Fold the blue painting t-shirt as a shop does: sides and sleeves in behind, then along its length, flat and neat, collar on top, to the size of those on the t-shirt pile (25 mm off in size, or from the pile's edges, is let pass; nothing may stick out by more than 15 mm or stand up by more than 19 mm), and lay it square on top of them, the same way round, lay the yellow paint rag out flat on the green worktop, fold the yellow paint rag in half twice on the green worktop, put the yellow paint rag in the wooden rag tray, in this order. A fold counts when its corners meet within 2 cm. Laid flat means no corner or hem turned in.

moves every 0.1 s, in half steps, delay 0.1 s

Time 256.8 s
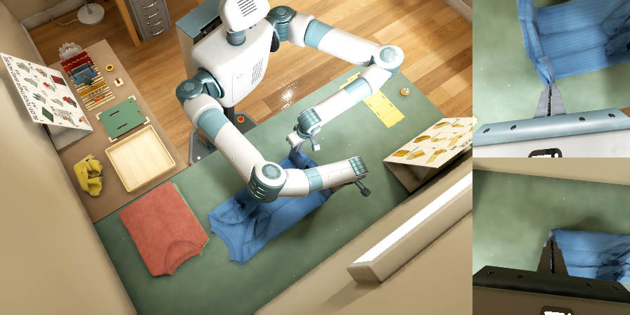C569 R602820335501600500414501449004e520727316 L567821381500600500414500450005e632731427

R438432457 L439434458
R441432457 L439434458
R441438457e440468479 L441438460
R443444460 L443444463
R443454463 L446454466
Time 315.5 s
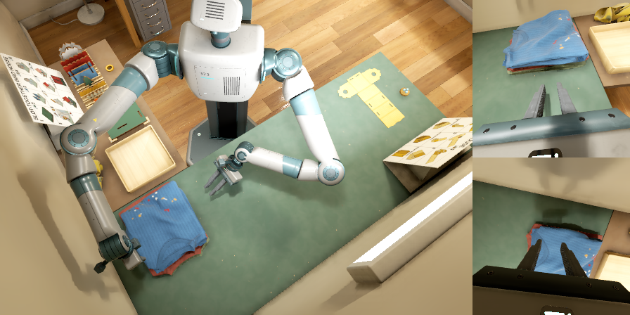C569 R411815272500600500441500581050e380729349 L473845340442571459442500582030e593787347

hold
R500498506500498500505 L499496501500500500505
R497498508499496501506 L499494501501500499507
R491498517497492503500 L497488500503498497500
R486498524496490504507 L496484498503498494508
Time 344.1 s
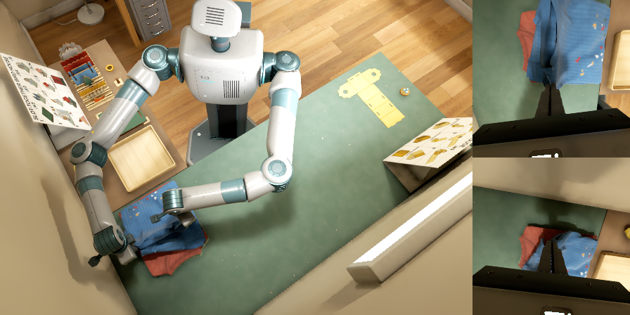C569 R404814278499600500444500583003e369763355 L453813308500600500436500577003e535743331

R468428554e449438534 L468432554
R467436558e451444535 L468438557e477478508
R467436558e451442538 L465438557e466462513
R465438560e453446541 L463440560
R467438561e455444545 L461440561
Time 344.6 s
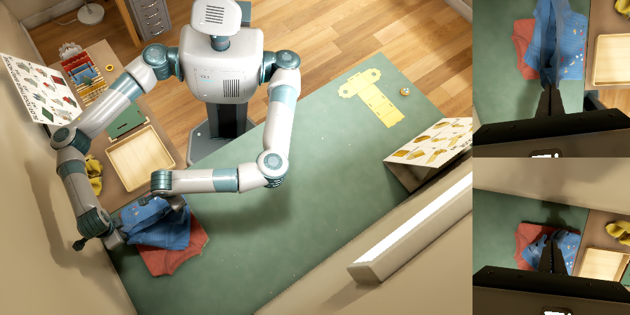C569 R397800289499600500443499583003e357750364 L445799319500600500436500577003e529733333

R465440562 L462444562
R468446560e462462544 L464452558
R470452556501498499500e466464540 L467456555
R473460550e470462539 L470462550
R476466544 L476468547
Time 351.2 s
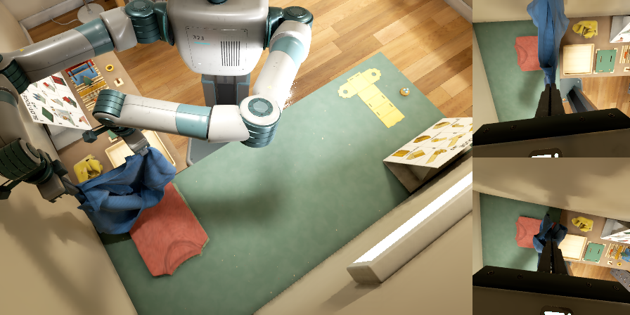C569 R383730310499600501442499581003e343685381 L431729341500600500436500577003e516670339

hold
hold
hold
hold
hold
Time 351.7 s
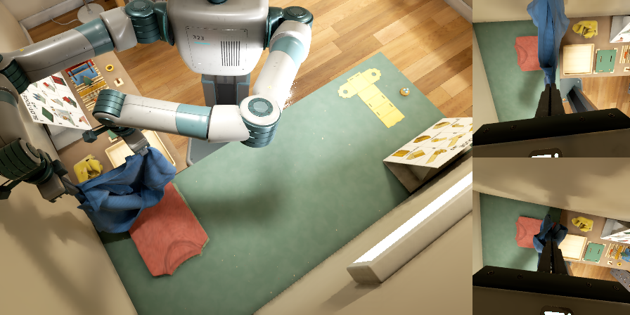C569 R383730310499600501442499581003e343685381 L431729341500600500436500577003e516670339

hold
hold
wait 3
B500500502
B500500512
B500500527
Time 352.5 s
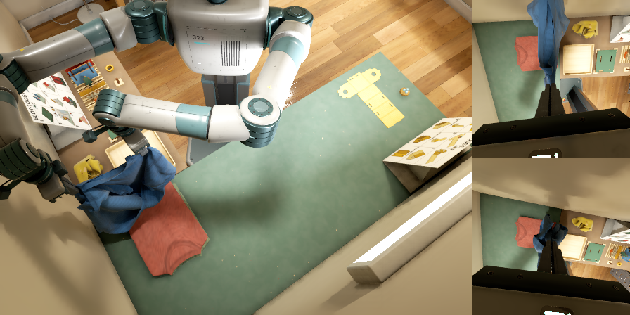C569 R384730309499600501441499581003e344685379 L431729341500600500436500577003e517670339

L507498502 B500500542
B500500555
B500500564
B500500569
B500500571
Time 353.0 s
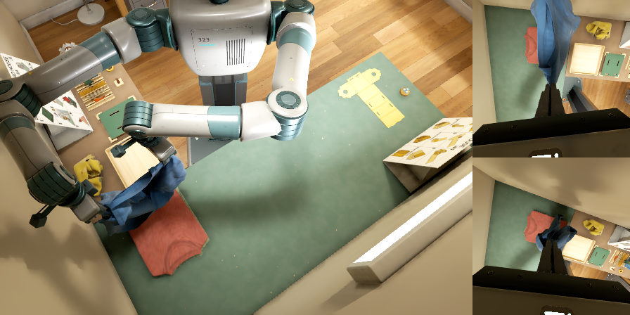C569 R414730292499600501427499568003e364685350 L454730332500600500423500563003e541670347

R500496506 B500500569
B500500562
B500500551
B500500538
B500500523
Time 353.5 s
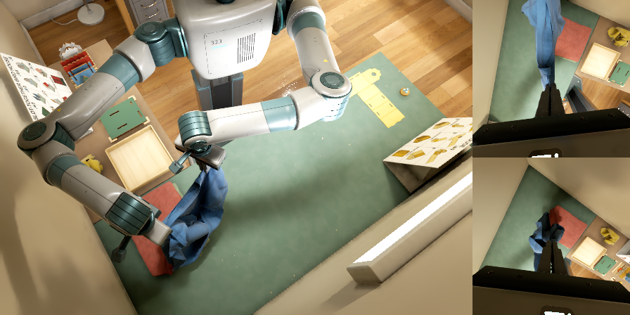C569 R453730279498600501414498550003e388685326 L483729327500600500411500545003e562670360

hold
hold
hold
hold
hold
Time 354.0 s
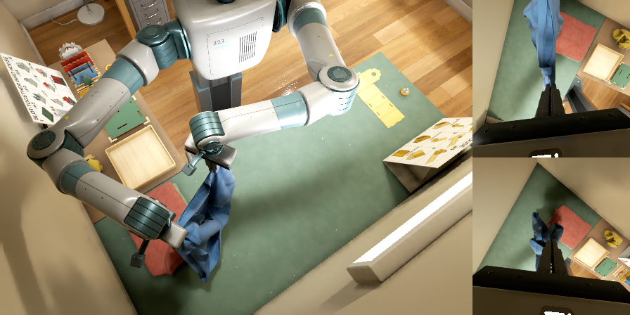C569 R456730278499600500412499548003e390685325 L486729327500600500409500542003e564670362

hold
hold
hold
hold
hold
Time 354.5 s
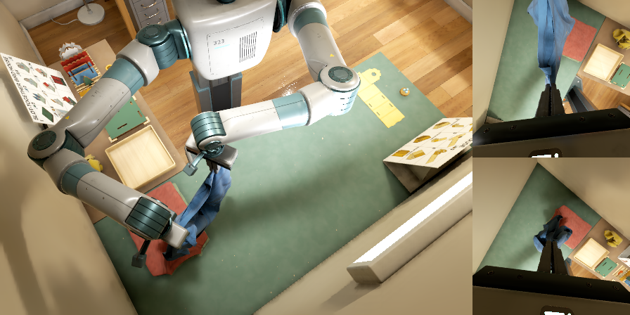C569 R457730278499600500412499548003e390685325 L487729327500600500409500542003e564670361

hold
R507498504 L505498506
R511498506500498500500 L508498506500498500500
R518498508500496500500 L511498509500496500500
R527496511500492500500 L515498513500494500500
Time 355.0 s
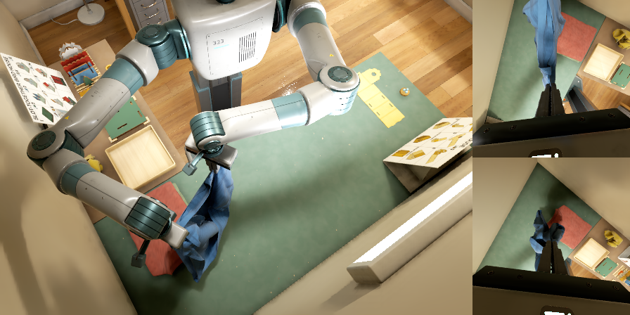C569 R458730278499600500412499548003e391685324 L487729327500600500409500542003e565670362

R538496511500490500500 L521498516500490500500
R548496513500488500500 L526496519500488500500
R557496515500486500500e539480486 L533496521500486500500
R567498517500484500500 L536496524500484500500
R576496520499480499500e552476482 L541498530500482500500
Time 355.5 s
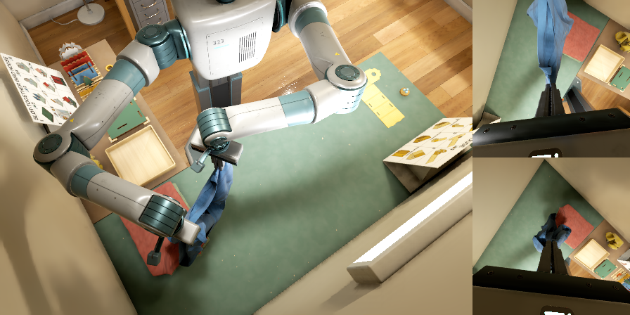C569 R468730280498600501408498539003e398682322 L492729330500600500406500533003e571669363

R587496523499478499500 L545498534500480500500
R597496525499476499500 L551498537500476500500
R608496525499474499500 L557496540501474501500
R614496525500472497500 L559496540501472501500
R615494527501472499500 L559496540503472500500
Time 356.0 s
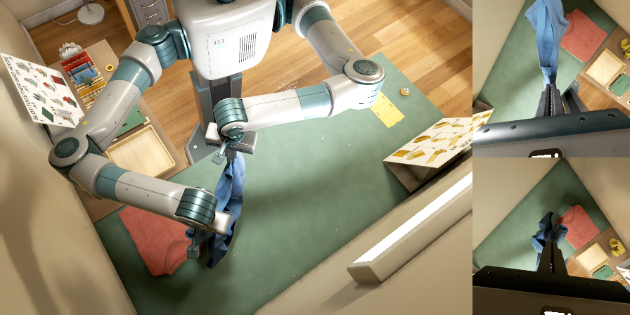C569 R489729285499600500403499522003e413680317 L503729338500600499401500517003e584668366

R612496529500472500500e595492482 L558498542501472499500
R612498532499472499500 L557498543501474499500
R612498535499472499500 L557496543500474500500e558490528
R613496539500472497500 L557494543500474500500
R613496542499472499500 L559496543500474500500
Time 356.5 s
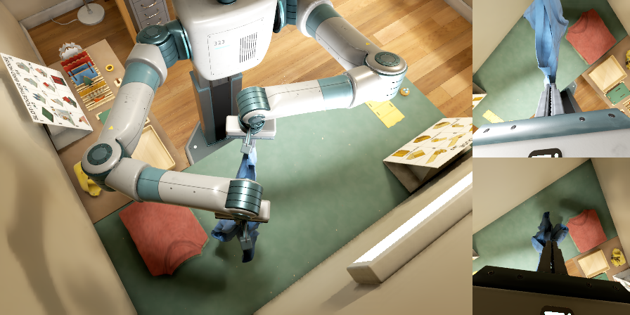C569 R511729290499600500400499504003e433678313 L514729345500600500400500499003e596666372

R613496545499472499500 L559498543501476499500
R613496548500474500500 L559498543501476499500
R613496551500474500500e607494509 L558496542501476499500
R611498552500474500500 L558498544501476501500
R611498555499474499500 L558498544501476501500e559496543
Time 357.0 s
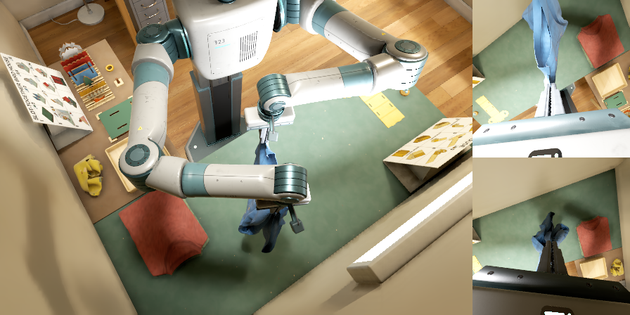C569 R535729299499600500401499484003e455677314 L527729353500600500402500480003e609665380

R611500555499474499500 L558498544500476500500
R610500556499474499500 L557498543500476500500
R607500553499474499500 L555498542501476499500
R602498550499474499500 L554500540501476499500
R595500549499476499500e598498540 L554502540501478499500
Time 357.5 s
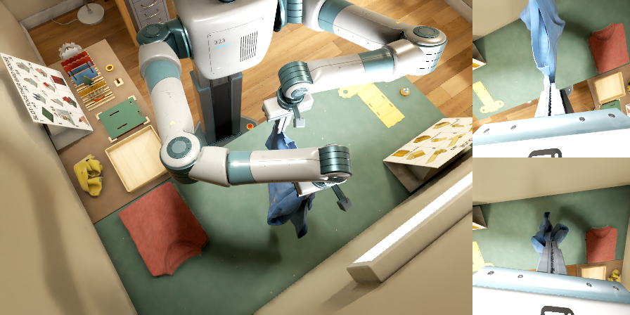C569 R559730310499600500406499465003e478677320 L540729362500600500407500463003e621664390

R586500548500480497500 L554504540500482500500
R579502549500484497500 L552504539500486500500e551508551
R573502549499488499500 L551502537500490500500
R568504546500490500500 L545502537501490499500
R561504542500490500500 L541502533501492499500
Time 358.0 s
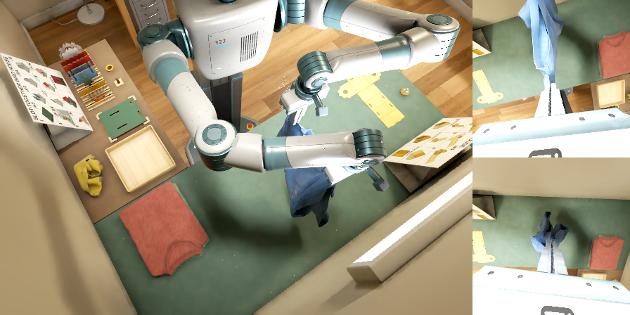C569 R578730320500600500412500453003e496676328 L552730370500600500412499452003e631665401

R553502536500492500500 L536502530501492499500
R546500531499492499500 L533502527500494500500
R540500528499494499500 L529502525500494500500
R536500527499494499500 L525502524500494500500
R532500525499494499500 L521502519
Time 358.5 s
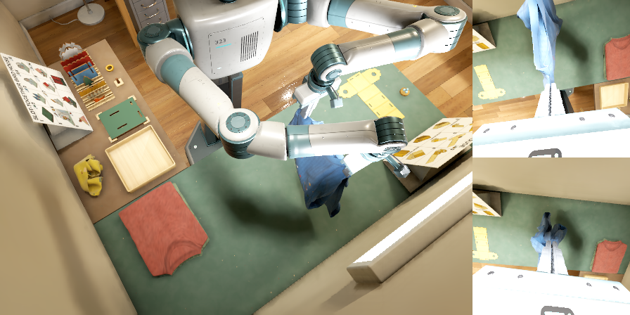C569 R590731327499600500415500448003e507677336 L561731376500600500415500448003e638667409

R526500522 L516502515501496499500
R521498516501496499500 L512500510501496499500
R515498513501496499500 L510500510e511502517
R510498510 L507498507
L503498506500498500500
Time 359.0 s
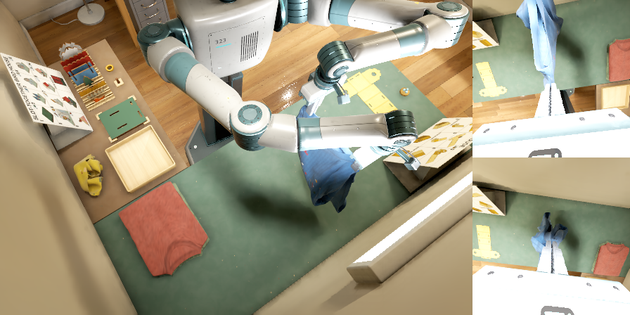C569 R596732330500600500416500445003e512678340 L564731378500600500416500446003e641668413

hold
hold
R497498503
hold
hold
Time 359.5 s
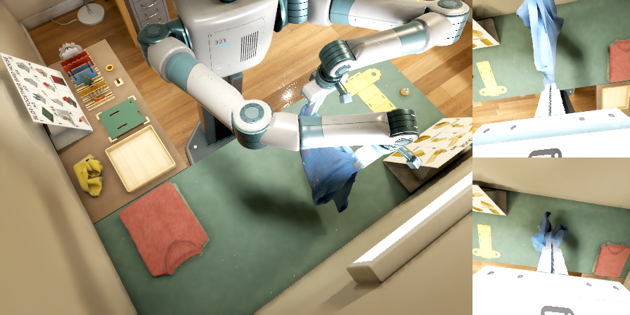C569 R596732331500600500416500445003e512678341 L565731379500600500417500445003e641668413

L497498503
hold
R494496503
R491496503 L493498501
R490496501 L491498503
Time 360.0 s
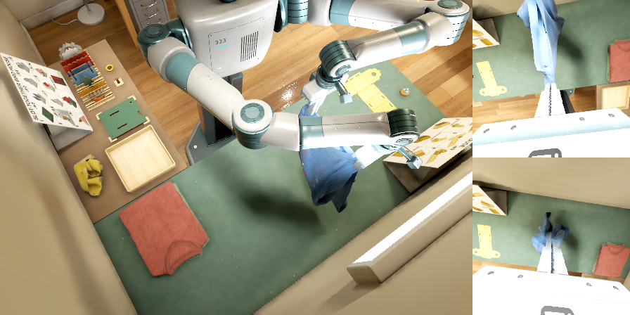C569 R596732331500600500416500445003e512678341 L565731379500600500416500445003e641668413

hold
R493498501
hold
hold
hold
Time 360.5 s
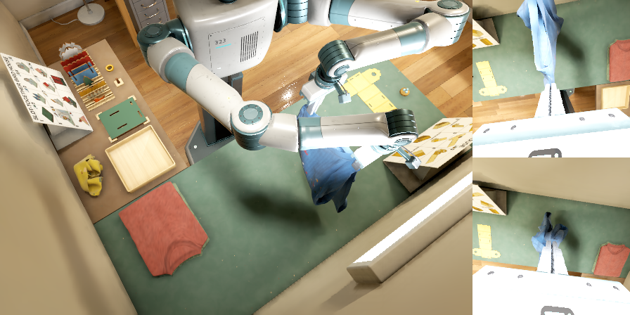C569 R596732331500600500416500445003e512678340 L564731379500600500416500445003e641668413

hold
hold
hold
hold
hold
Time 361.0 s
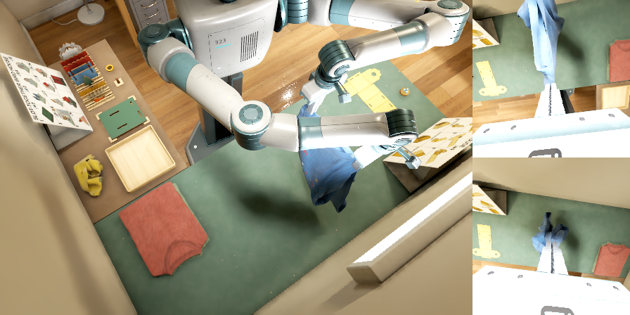C569 R596732331500600500416500445003e512678340 L564731379500600500416500445003e641668413

hold
hold
hold
hold
R496502504 L496502501
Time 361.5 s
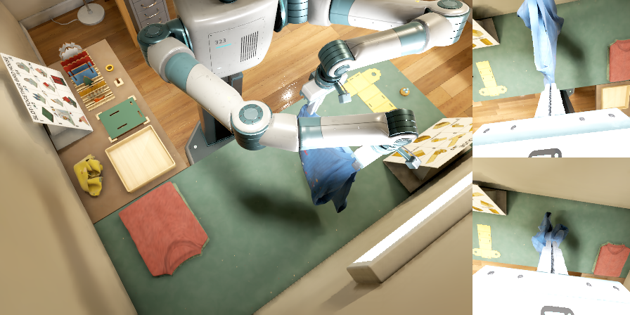C569 R596732331500600500416500445003e512678340 L564731379500600500416500445003e641668413

R496506504 L496508501
R496516504e506506503 L496518501
R496526501 L496526501
R496540501 L497540500
R496552501 L497550500
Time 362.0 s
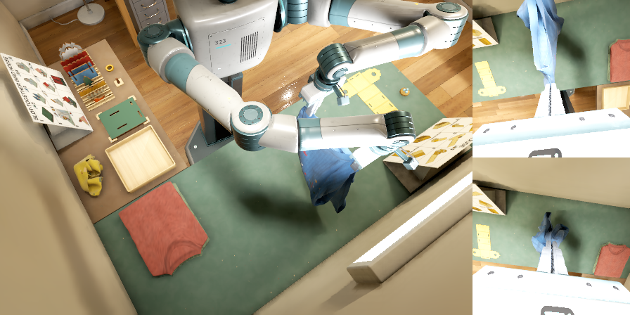C569 R596736331500600500416500445003e511680339 L564736379500600500416500445003e641671412

R494564500 L494566500e506540486
R492574497 L490574498
R486578494 L485580495
R479578492 L480582494
R472576488 L473578489
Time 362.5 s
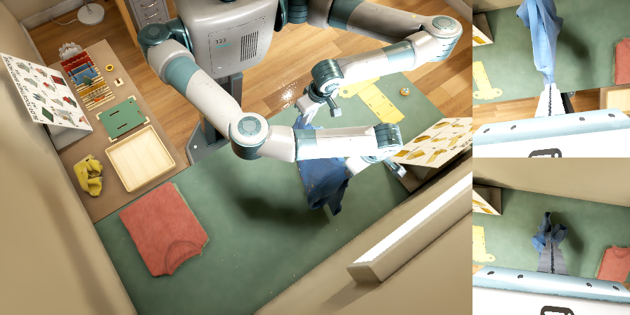C569 R594752330500600500416500445003e509689335 L563752378500600501417500445003e641680407

R467572485 L469574485e483548461
R461570479 L464570482
R460566477 L460568477
R456566473 L457566477
R456566473e467534476 L454564474
